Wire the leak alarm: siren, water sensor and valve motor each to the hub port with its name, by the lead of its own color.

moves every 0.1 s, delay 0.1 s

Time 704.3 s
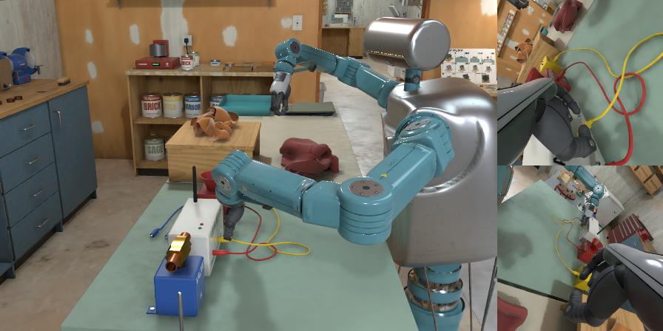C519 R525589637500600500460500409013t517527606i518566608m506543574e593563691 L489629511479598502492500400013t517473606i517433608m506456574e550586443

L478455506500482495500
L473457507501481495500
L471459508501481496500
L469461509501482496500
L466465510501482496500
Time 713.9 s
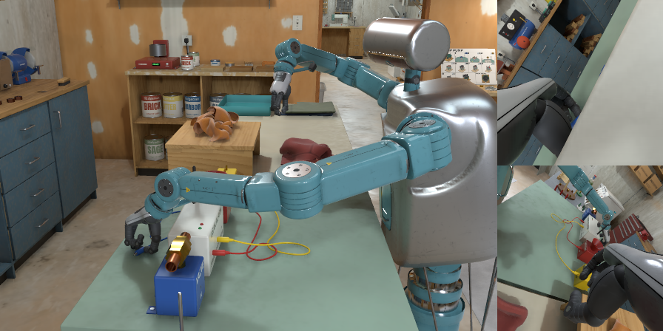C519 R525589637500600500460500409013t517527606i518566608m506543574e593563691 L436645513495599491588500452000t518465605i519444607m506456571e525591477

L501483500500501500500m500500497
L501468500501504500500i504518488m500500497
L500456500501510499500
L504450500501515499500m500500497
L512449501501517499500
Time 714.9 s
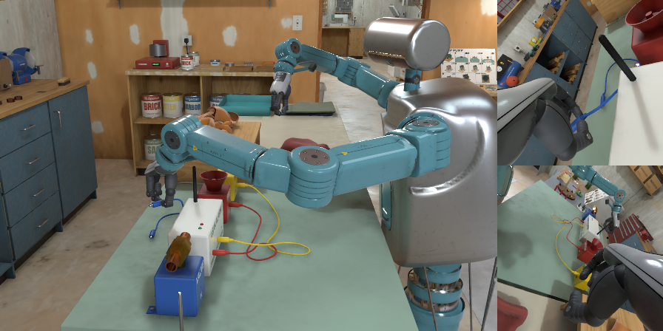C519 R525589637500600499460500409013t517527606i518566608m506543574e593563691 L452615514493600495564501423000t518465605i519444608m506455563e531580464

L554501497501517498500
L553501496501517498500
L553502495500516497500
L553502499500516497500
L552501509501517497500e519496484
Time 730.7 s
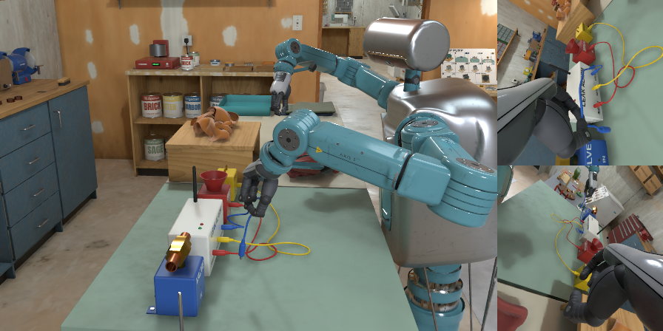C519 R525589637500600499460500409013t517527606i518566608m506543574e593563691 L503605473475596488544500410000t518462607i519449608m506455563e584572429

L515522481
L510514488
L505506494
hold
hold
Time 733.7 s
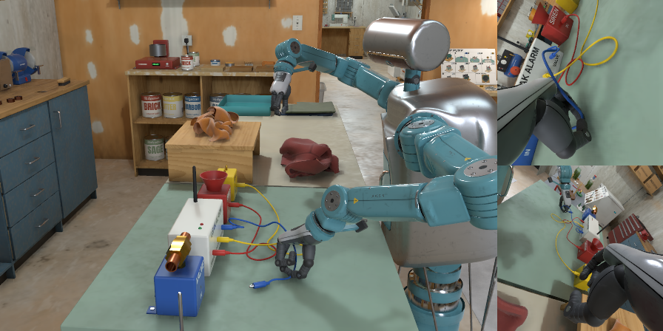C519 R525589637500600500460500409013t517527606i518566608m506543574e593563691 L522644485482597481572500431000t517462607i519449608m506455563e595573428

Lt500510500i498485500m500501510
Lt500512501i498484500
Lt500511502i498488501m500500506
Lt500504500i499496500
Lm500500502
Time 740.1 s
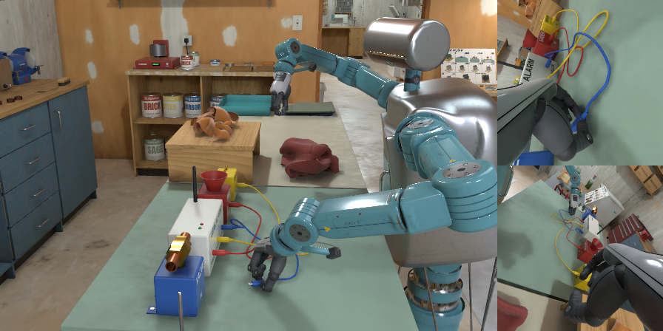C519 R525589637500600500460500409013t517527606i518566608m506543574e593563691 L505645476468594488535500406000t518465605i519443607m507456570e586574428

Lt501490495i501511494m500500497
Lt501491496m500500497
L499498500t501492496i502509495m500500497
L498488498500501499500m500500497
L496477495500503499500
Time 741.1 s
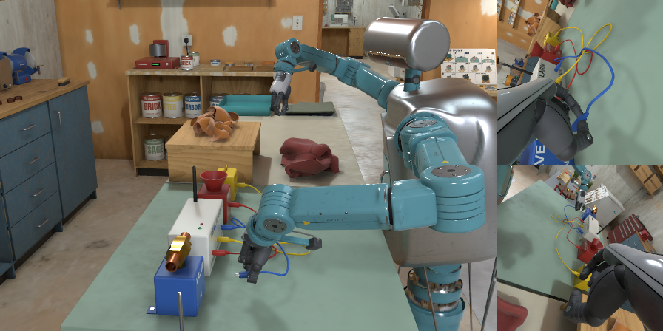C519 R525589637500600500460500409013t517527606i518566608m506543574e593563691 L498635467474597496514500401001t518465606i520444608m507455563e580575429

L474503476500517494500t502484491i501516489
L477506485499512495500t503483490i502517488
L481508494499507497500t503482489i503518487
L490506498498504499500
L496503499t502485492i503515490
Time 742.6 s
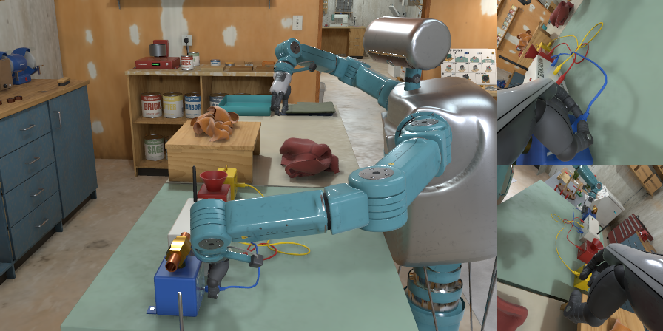C519 R525589637500600500460500409013t517527606i518566608m506543574e593562691 L484637460485599501492500400002t518466606i518444608m507454562e554580440

L495499500500500500500t500490495i502511493m500501501
L495500500t500488494i503513491
Lt500486493i503514490
Lt501484492i504516489
Lt501483491i504517488
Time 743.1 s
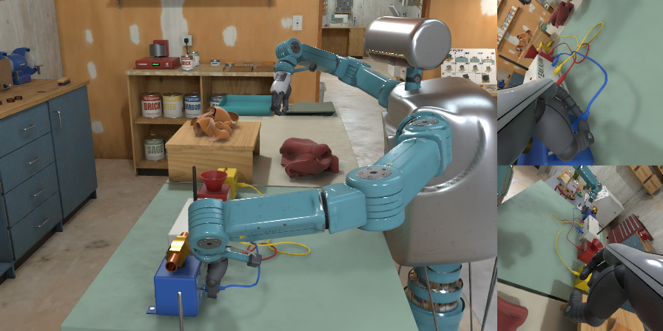C519 R525589637500600500460500409013t517527606i518566608m506543574e593562691 L483637460486599501492500400001t519465606i519444608m507455563e553580441

Lt501482490i504518487
L499499499t500482490
L503499499
L507500499
L509500499t500484491i504517488
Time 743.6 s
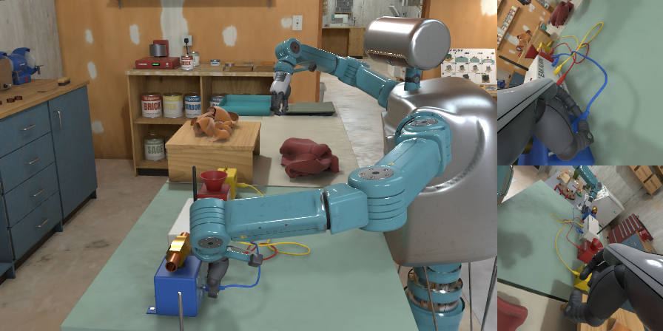C519 R525589637500600500460500409013t517527606i518566608m506543574e593562691 L484637460485599501492500400000t519465606i519444608m507455563e554580440

Lt500488494i503514491m500499499
L502500500t499492497i502510494
Lt500493497i502509494
Lt500493497
hold
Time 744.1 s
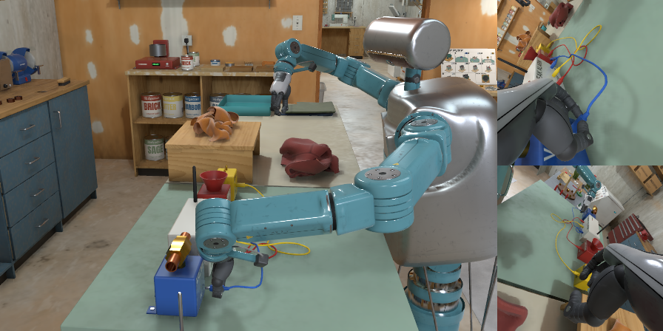C519 R525589637500600500460500409013t517527606i518566608m506543574e593562691 L486637460485599501492500400002t518466606i519444608m507454562e556580438

L498500500500502499500
L496500500499504498500
L496500501499504498500
L496500501
L495500501
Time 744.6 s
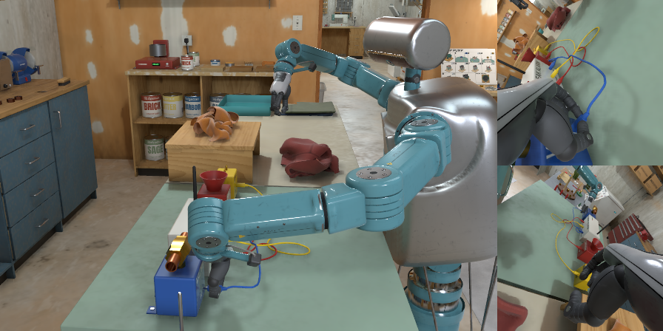C519 R525589637500600500460500409013t517527606i518566608m506543574e593562691 L485637460488599501488500401002t518466606i519444608m507454562e553580440

L494500500
L495500500
L496500500t500492496i502510493m500501501
L497500501t500489495i502512492
L497500501t501487494i503514491
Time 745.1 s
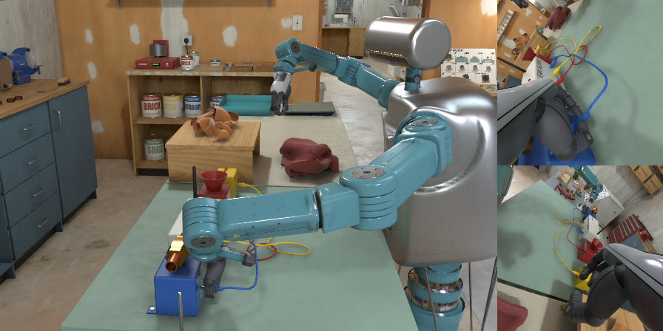C519 R525589637500600500460500409013t517527606i518566608m506543574e593562691 L483637460488599501487500401001t518466606i519444608m507455562e551580442

Lt501486493i503515489
Lt501484491i502516488
Lt501482490i503518486
Li504518486
hold
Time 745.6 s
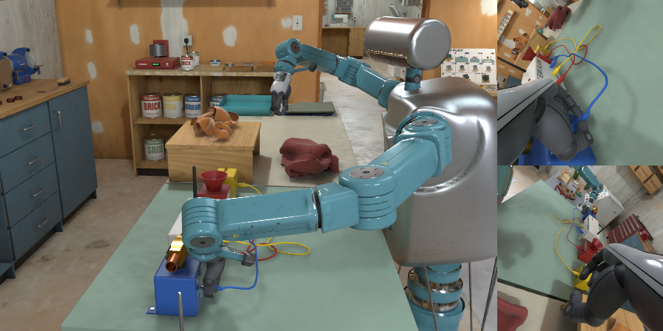C519 R525589637500600500460500409013t517527606i518566608m506543574e593562691 L483637460488599501487499401001t518465606i519444607m507455563e550581442

L496499500500499500500
L494498501
L493498501
L492498500
L491499500
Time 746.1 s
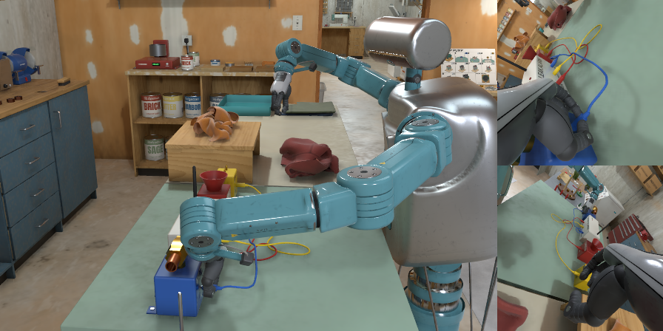C519 R525589637500600500460500409013t517527606i518566608m506543574e593562691 L482637460488599501488499401000t518465605i519444608m507455563e549581443

L492499500
L492499500
L491499500
Lt502482490i504518488
hold
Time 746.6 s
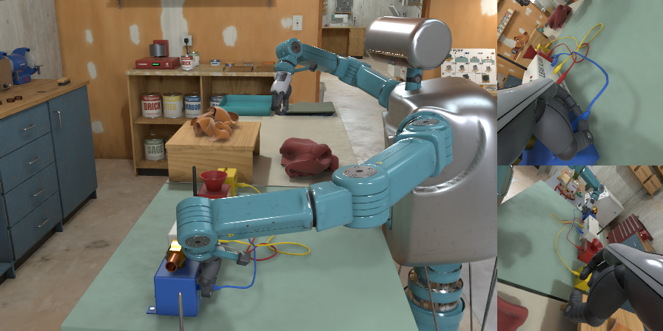C519 R526589637500600499460500409013t517527606i518566608m506543574e593562691 L481637460488599501488499401000t519464605i519444608m507455563e548581445

hold
L497499500
L501499501
L503499500
L505499500
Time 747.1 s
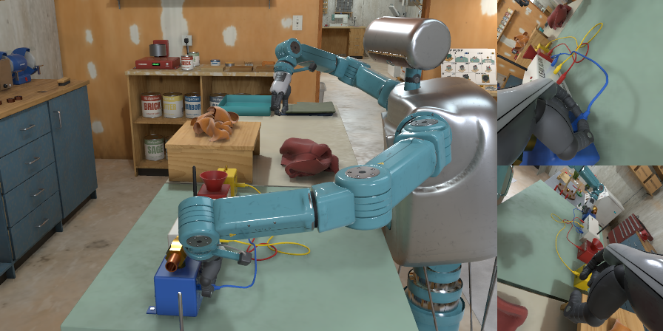C519 R525589637500600500460500409013t517527606i518566608m506543574e593562691 L481637460487599501488499401000t519464606i518444608m507455563e549581443

Lt501484490i504517488
Lt502483489
Lt502482489i504518487
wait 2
L499500500
L495500501500500500500
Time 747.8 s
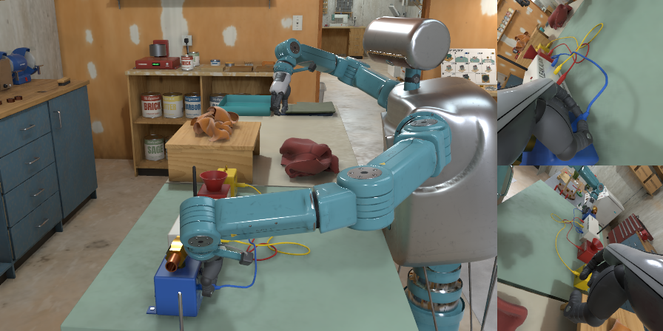C519 R525589637500600500460500409013t517527606i518566608m506543574e593562691 L481637460488599501489500401000t518464606i519444608m507455563e550581443

L493499501
L492499501
hold
hold
hold
L498499500t500491495i502510494
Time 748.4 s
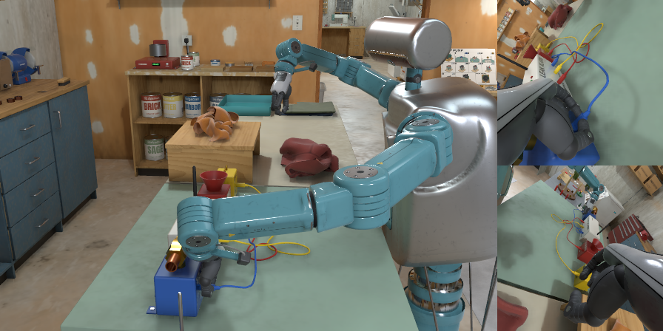C519 R526589637500600500460500408013t517527606i518566608m506543574e593562691 L481637460488599501488499401000t520464605i519443608m506455563e548581444

L502500500t499500500i500501500
L502500500t500501500i499499500
Lt500501500i499498500
Lt501502500i500498499
Lt500503500i500498500
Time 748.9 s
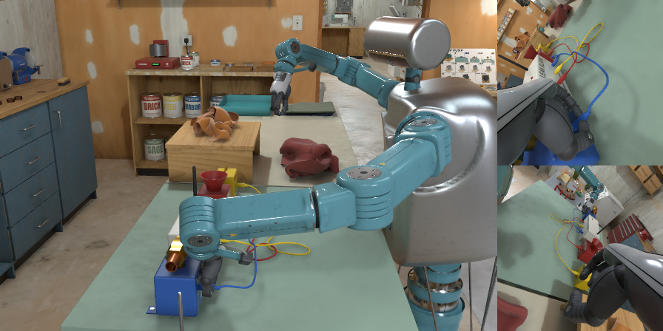C519 R525589637500600500460500409013t517527606i518566608m506543574e593562691 L481637460487599501489500401003t519466606i519441609m507455563e549581443

Lt499507499i499491499m500501504
L501500500t498508500i498492499m500501506
Lt498504501i499495500m500500506
L501498500i499499500m500500506
L503489499m500500506
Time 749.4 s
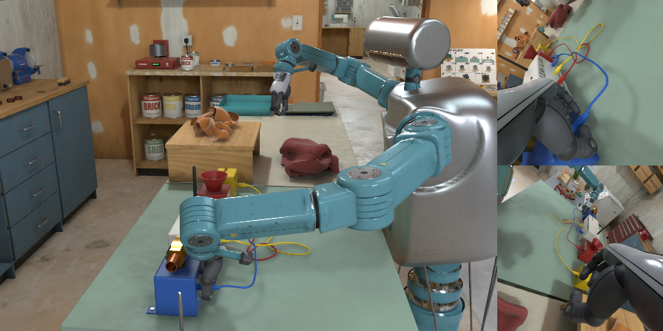C519 R525589637500600500460500409013t517527606i518566608m506543574e593562691 L481637460488599501489500401014t518474606i517433608m507456569e550581443

L508477498t500499500
L516467497
L524461497
L529460496
L532461496
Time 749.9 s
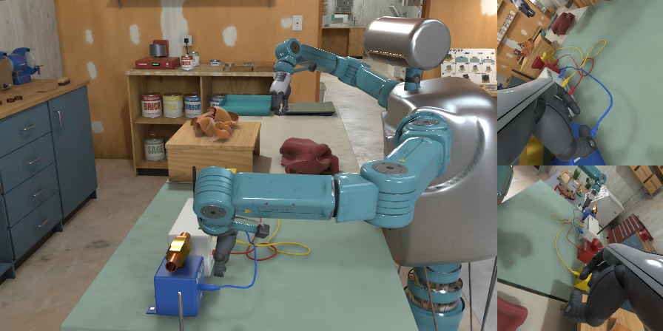C519 R525589637500600499460500409013t517527606i518566608m506543574e593562691 L489622459487599501489499401013t518473607i517433608m507456574e557577438

L532462496
L531463496
L525469498
L518478499
L509488499
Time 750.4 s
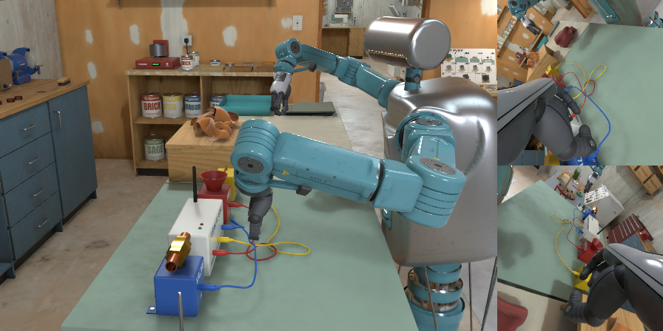C519 R525589637500600499460500409013t517527606i518566608m506543574e593562691 L505603457487599501489499401013t518473607i517433608m507456574e571574432

hold
hold
hold
hold
hold
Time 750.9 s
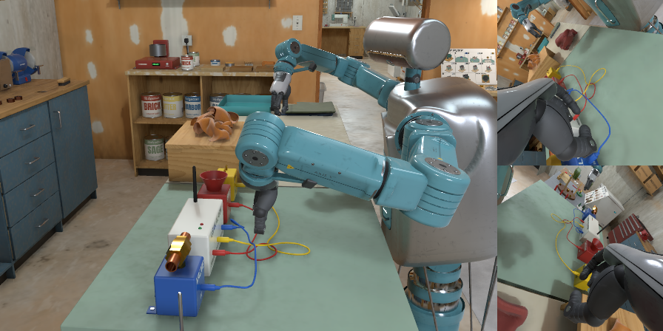C519 R525589637500600500460500409013t517527606i518566608m506543574e593562691 L506601457487599501489500401013t518473607i517433608m507456574e572573431

hold
hold
hold
hold
hold
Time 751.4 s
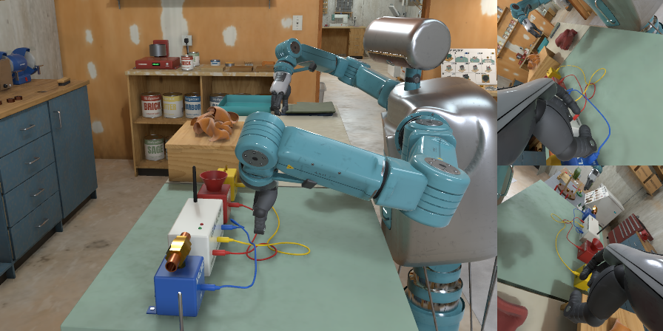C519 R525589637500600500460500409013t517527606i518566608m506543574e593562691 L506601457487599501489500401013t518473607i517433608m507456574e572573431

done
